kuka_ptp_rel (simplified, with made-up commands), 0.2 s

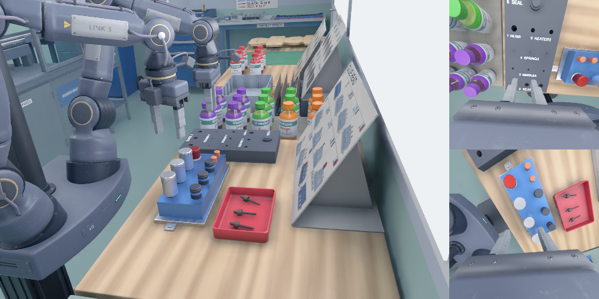R joints -59 29 -24 88 -4 77 148, 388 17 147, 0 0 -100, 94 -35 0, 59. L joints 3 9 -2 99 -21 72 2, 408 309 107, 0 0 -100, 0 -100 0, 28. Torso joints 455. Base. Camera 720 -724 475, -23 87 -44, 97 23 -7

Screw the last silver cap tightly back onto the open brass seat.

R: PTP_REL {A1 0.28, A2 -3.54, A3 -0.85, A4 2.43, A5 -1.35, A6 0.62, A7 -1.19}
